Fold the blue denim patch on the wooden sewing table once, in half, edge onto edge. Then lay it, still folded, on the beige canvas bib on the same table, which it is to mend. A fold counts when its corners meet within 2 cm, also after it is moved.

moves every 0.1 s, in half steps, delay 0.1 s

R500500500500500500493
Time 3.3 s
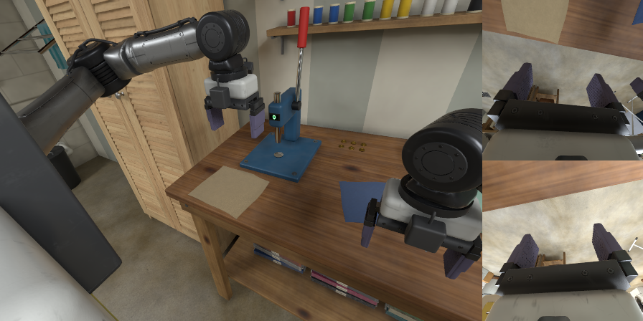C533 R552581303500600500585500447094e589545231 L490552362500600500585500447094e413517390

R503504512500498500500 L489500505
R507512529500494500479 L472502512
R514520553500490500500 L451502523
R521528578500484500465 L430504532
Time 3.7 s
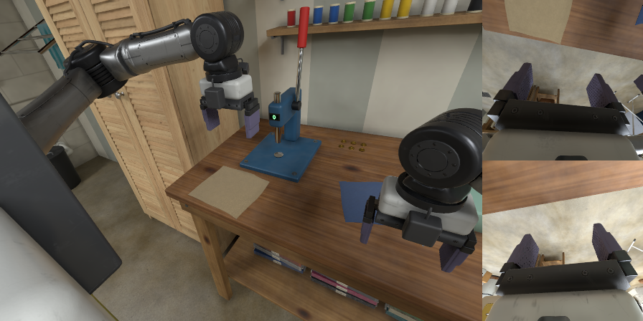C533 R553582307500600500587500450089e589546233 L486552364500600500585500447094e411517390

R525534592500482500500 L418504536
R526536596500482500467 L413504539
R528538599502480499500 L412504537
R528538599502478499473e487514581 L412506537e403514495
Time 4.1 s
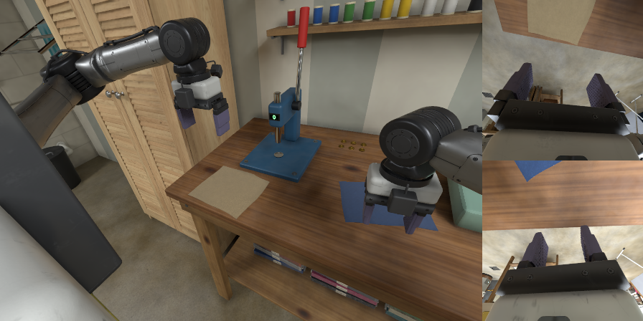C533 R558590326499600499592500461053e588550248 L468553371500600500585500447094e393520392

R527542598502480499500e483512579 L413506539e406512488
R527546595502482499500 L413504539
R526552589502488499500 L413504539
R523556581 L412504537
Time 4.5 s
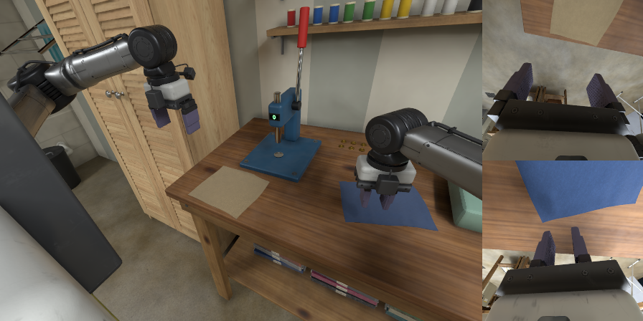C533 R564600349499600500597501475030e583555269 L448554380500600500585500447094e368525389

R518550563 L413504536
R512538543 L418504536
R508522523 L432504528
R504510509 L451504521
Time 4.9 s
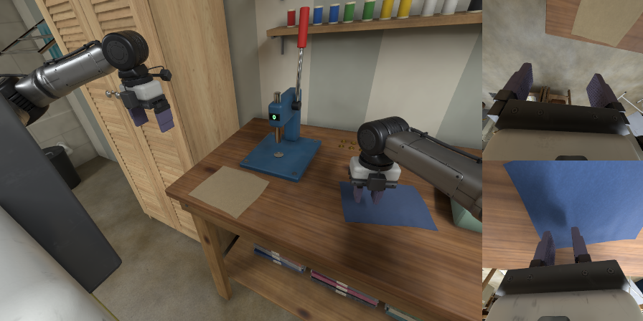C533 R567608358500600500597500475030e579559277 L432555387500600500585500447094e355529384

L473502513
hold
L498500501
L500500500
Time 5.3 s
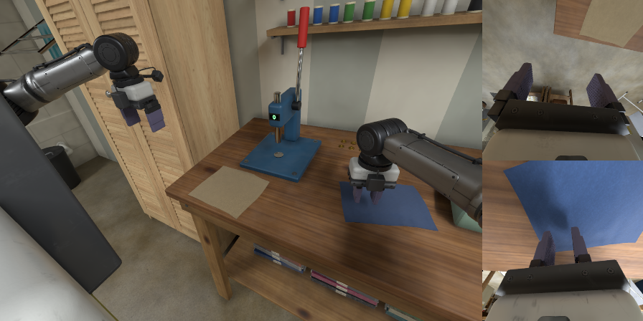C533 R567609359500600500597500475030e579559278 L427555389500600500585500447094e348530381

hold
R500502500
R500506500
R500510500
R497512499
R497512499497498499500
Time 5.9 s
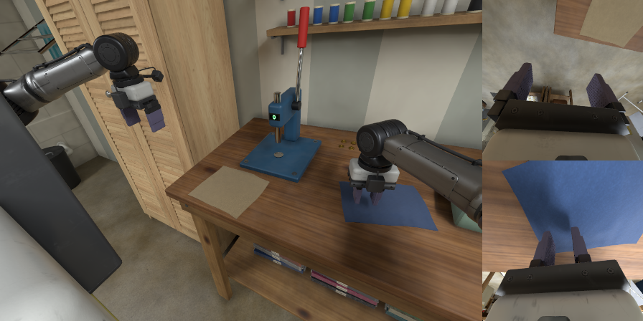C533 R567610359500600500597500475030e579560278 L427555389500600500585500447094e348530381

R497510499
R500510500500500500500
R500512500
R501512497
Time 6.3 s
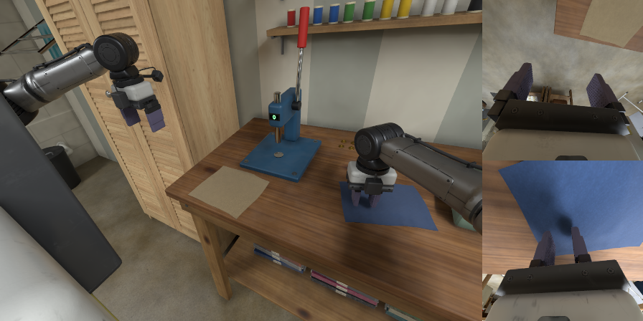C533 R566612359500600500597500476030e578561278 L427555389500600500585500447094e348530381

R500512500
R500512500
R500512500
R500512500
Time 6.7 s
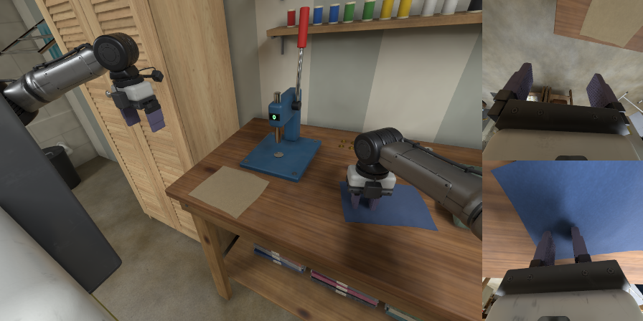C533 R566615359500600500597500476030e578562278 L427555389500600500585500447094e348530381

R500500500
hold
hold
hold
